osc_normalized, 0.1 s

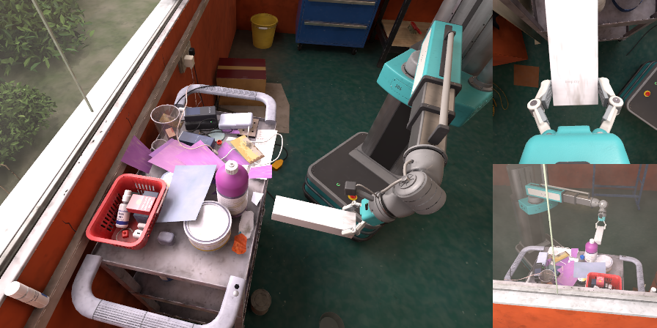R 747 207 874, 31 -40 -86, -80 -61 -1, 57. Camera 1161 299 1505, -41 -48 -77, -78 62 2

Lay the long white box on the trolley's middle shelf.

[0.001, 0.000, -0.036, 0.000, 0.000, 0.000, -0.36]
